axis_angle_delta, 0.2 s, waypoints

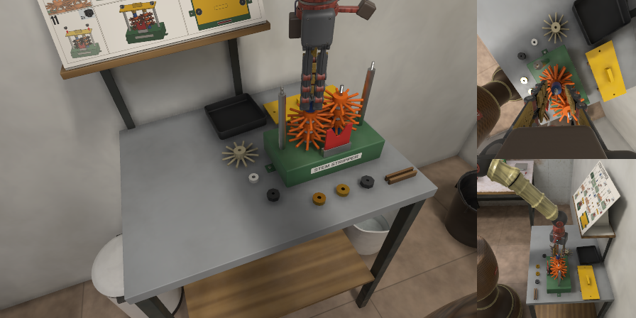R 616 25 189, 0 0 -100, 94 -35 0, 39. Base. Camera 125 263 545, 70 -9 -71, -24 -97 -11

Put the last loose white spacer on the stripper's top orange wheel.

position: -0.2 0.5 3.7
base: 0.0 0.0 0.0
